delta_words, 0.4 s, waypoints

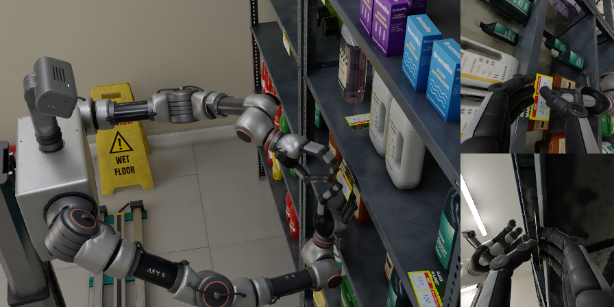R 219 1069 1242, 26 -96 9, 95 27 15, 0, tips 0 -9 144, 23 8 147, 0 8 146, -23 8 147. L 184 1010 1236, 80 33 -50, -45 88 -16, 7, tips 0 13 145, 23 -11 147, 0 -11 146, -23 -11 147. Base. Camera 2306, -4 60 80, 100 6 0

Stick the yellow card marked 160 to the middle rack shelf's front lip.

R right 13 down 1 near 1 tipleft 1t500502499i500500500m500496499r500500500 L right 27 down 5 near 2 tipnear 1 open 1t500500500i500500500m500500500r500500500 B500500500
